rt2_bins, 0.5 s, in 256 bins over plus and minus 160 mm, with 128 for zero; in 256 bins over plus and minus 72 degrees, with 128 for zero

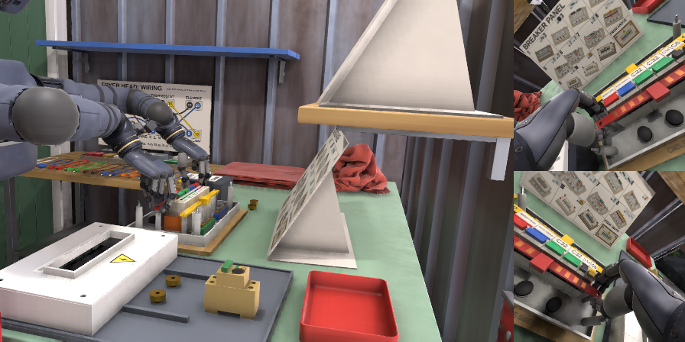R 474 1 903, 5 -1 -100, 99 -12 5, 11, tips 15 33 124, 24 59 126, 6 60 126, -10 43 56, -22 41 51. L 504 230 903, 4 0 -100, -99 13 -4, 12, tips 15 -32 124, 24 -59 126, 6 -59 126, -10 -42 58, -21 -41 53. Base. Camera 774 -968 1192, -8 98 -19, 99 9 5

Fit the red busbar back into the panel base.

0 128 128 125 128 128 128 255 127 122 130 128 129 128 128 130 128 128 129 127 128 128 128 128 128 124 128 128 128 255 129 123 127 127 130 127 127 130 127 128 128 127 128 128 128 128 128 128
